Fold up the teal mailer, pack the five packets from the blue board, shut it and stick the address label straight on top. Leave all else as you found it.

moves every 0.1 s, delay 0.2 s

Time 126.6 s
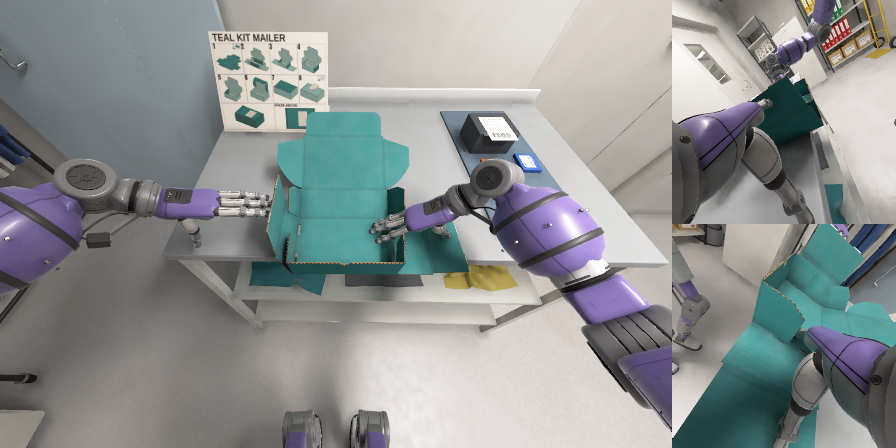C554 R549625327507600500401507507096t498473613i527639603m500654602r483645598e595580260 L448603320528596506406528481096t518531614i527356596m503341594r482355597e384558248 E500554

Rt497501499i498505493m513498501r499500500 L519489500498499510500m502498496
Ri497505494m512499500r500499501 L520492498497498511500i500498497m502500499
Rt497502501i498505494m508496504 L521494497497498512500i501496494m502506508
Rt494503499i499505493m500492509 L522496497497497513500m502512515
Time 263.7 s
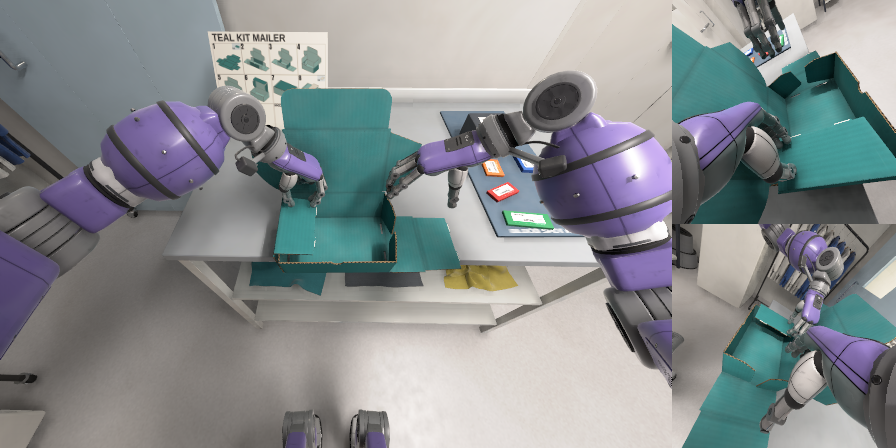C554 R542587328492600501402492516096t515488623i521606624m504606626r487607622e598571267 L481601338485599495406485471032t515476624i524430625m506430625r490460566e412557286 E500554

R493506502507493499500t500513501i500484501m500488500r500488500 Lm500500501
R490508503509491498500t500513500r500489500
R489509503510490498500t500510500i500490500m500489500r500489500
R489509502510490498500t500510500i500490500m500488500r500489500
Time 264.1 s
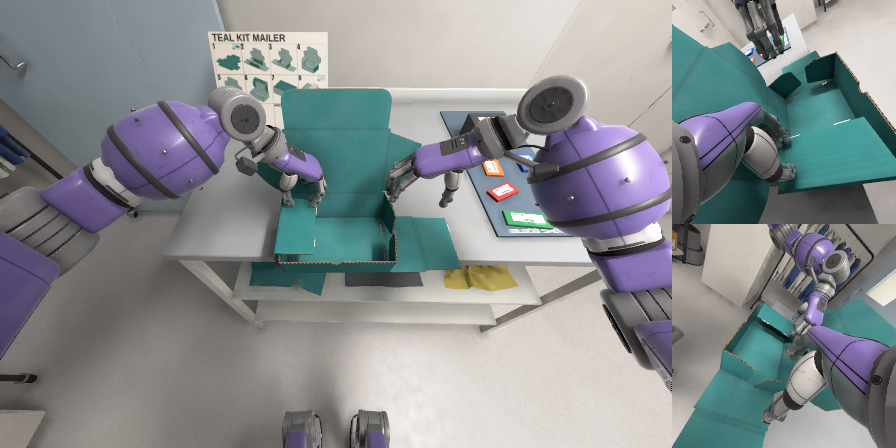C554 R539589329493599509401492507077t515501625i521590626m504596626r487596622e597573267 L481601338486599495406485471031t515476624i524430625m506430625r490460566e412557286 E500554

R488510502511489499500t500506500i500495500m500488500r500489500
R489510503511489499500i500496500m500495500r500495500
R489510503510490498500t500503500i500498500m500495500r500495500
R492506502507493498500t500504500
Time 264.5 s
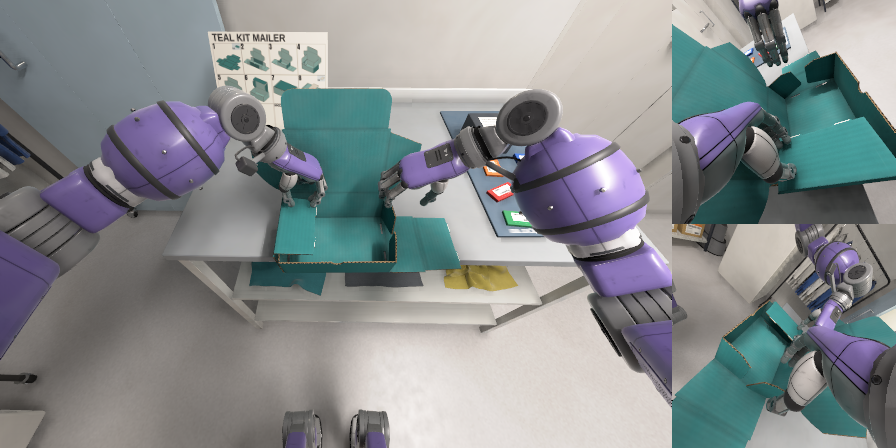C554 R535593331492597523401494491059t515510625i521583626m504584626r487584622e595575267 L481601338486599495406485471031t515476624i524430625m506430625r490460566e412557286 E500554

Rt500504500i500498500
R499501500501499500500t500513499i500492499m500496499
Rt500502500i500498500m500499500
R500500500t500498500i500502500 Lt500501500i500499500m500499500
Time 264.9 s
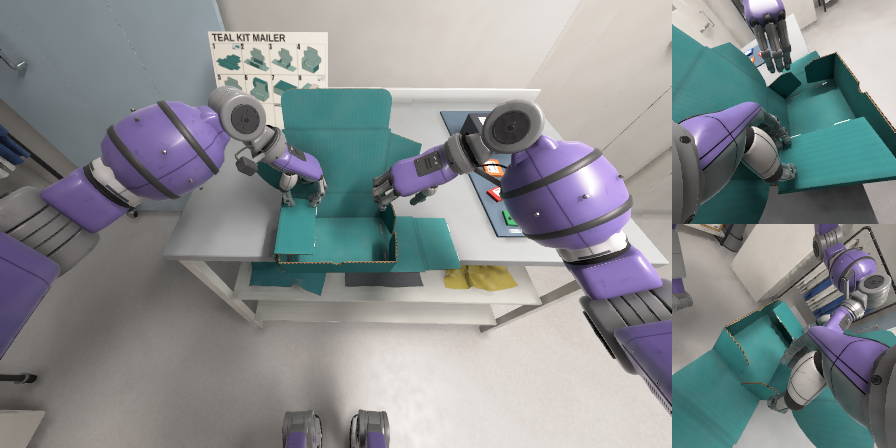C554 R533594332492595529401497484049t515515624i521579625m504580625r488581622e594575267 L481601338486599495406485471031t515476624i524430625m506430625r490460566e412557286 E500554

R500502501 L500496498t500507500i500494500m500493500
R500505502m500501500 L500488495t500510500i500490500m500487500
R499508502 L500481492
R500508502500499500500 L500480491m500495500
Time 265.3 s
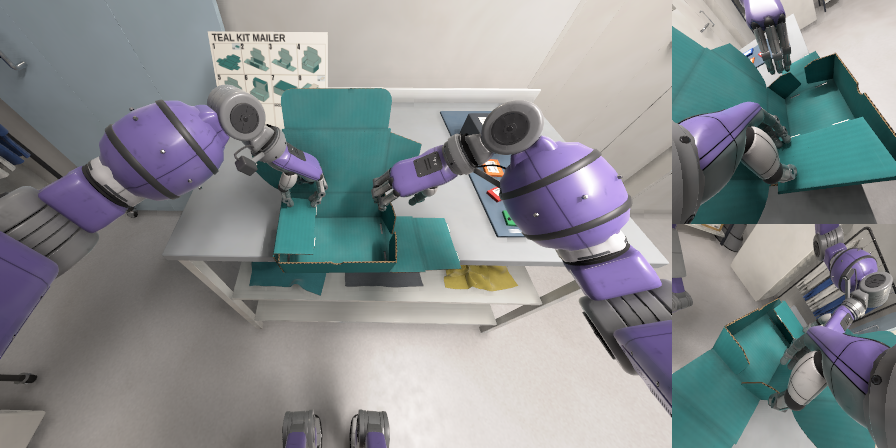C554 R532595332492595529401497484051t515514624i521580625m504580626r488581622e594576267 L481599337485599495406484471043t515482624i524424625m506424625r490460566e412556286 E500554

R500508502 L497484491501500496500m500501500
R500508502 L492491491503500490500m500502500
R499509502 L487495491505500486500e472503474
R499508502501500500500 L485497490506500485500
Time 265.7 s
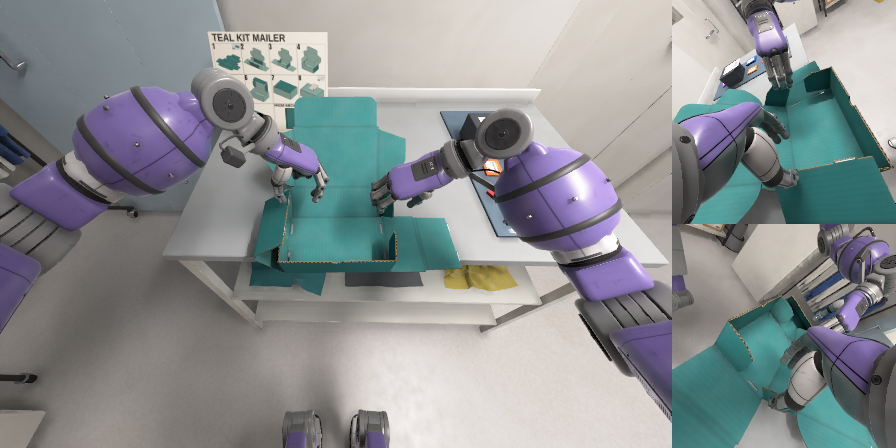C554 R532599333492595529402497483052t515514624i521580625m504580625r488581622e593577267 L479592333495600498405494470052t515486624i524420625m506420625r490460566e406556282 E500554

R499508502 L485498490506499484500
R500509502 L486499490506499483500
R499508502500499500500 L486499490506500484500
R499508502 L485499490507500484500
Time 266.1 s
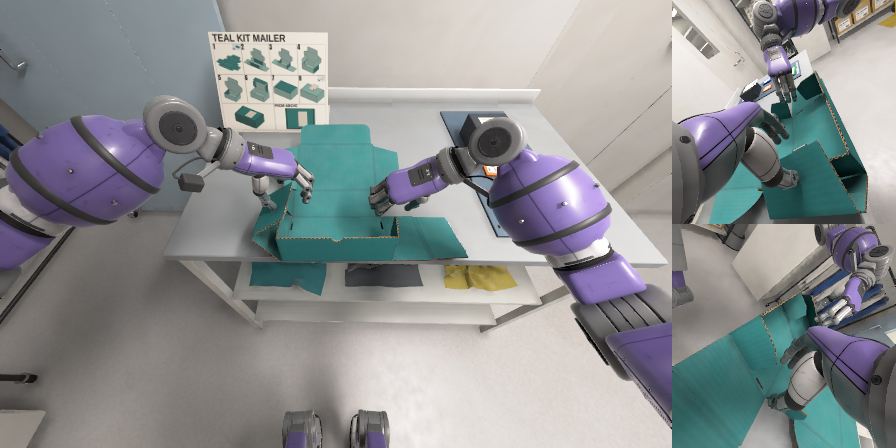C554 R532603334492595529402497483052t515514624i521580625m504580625r488581622e592578266 L475591330515599507406516470052t515487624i524420625m506420625r490460566e395557269 E500554

R499508502 L485499490507500483500
R500508502 L485499490506500483500
R500508502 L486500491506500484500
R499508502 L486500491506500484500
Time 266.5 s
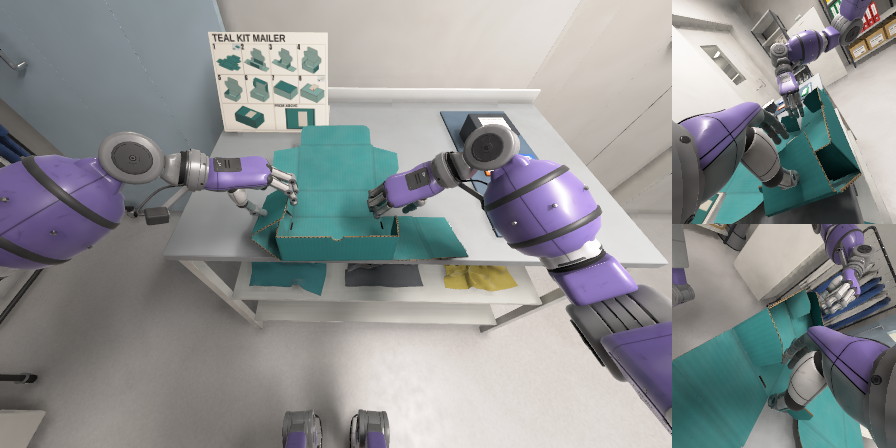C554 R532606335491595529402497482052t515514624i521580625m504580625r488581622e591579266 L469590326538591516413541473052t515487624i524420625m506420625r490460566e387559254 E500554

R499508502 L486500491506499484500
R500508502500499500500 L486500491506499484500
R500506502 L490500493505500488500e501510482
L495501497
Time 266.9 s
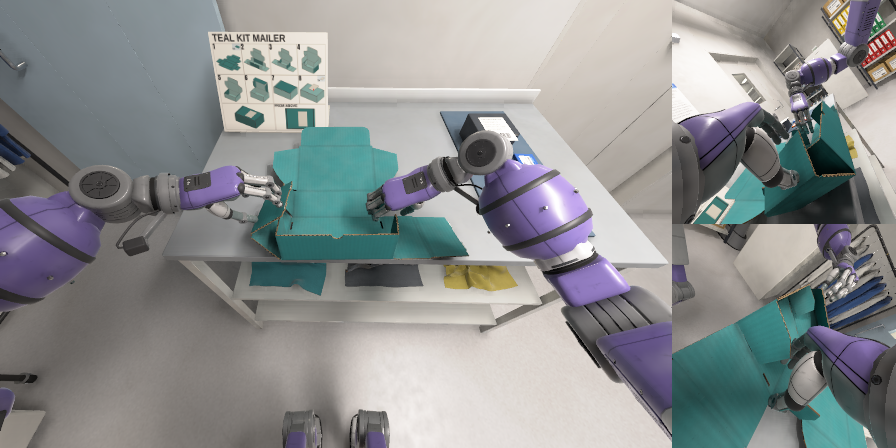C554 R532609336491595529402497481052t515514624i521580625m504580625r488581622e590579266 L464589322558578525426563477052t515486624i524420625m506420625r490460566e385563242 E500554

hold
R500500500
Rt500501500i500499500m500499500
Rt500505500i500495500m500495500r500495500
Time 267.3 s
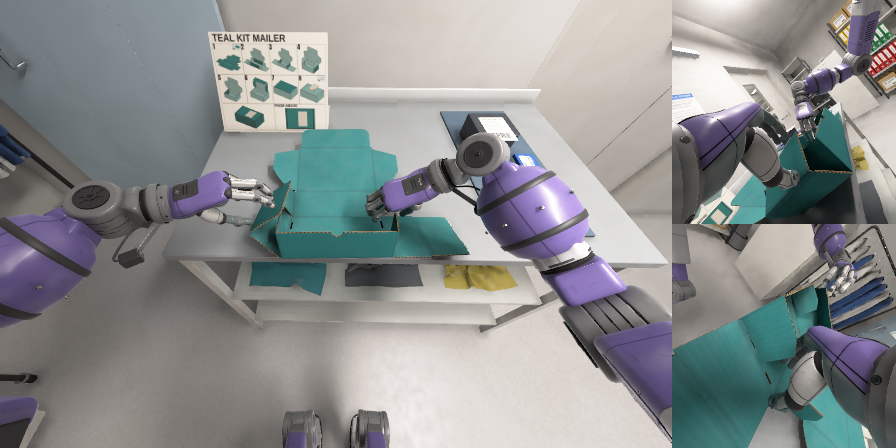C554 R531610336491595529402497481052t515514624i521580625m504580625r488581622e590580266 L463589322561574526429567478052t515487624i524420625m506420625r490460566e385564240 E500554

hold
Rt500505500i500495500m500495500r500495500 Lt501500500
Rt500504500i500495500m500495500r500495500
Rt500504500i500495500m500495500r500495500
Rt500504500i500495500m500495500r500494500
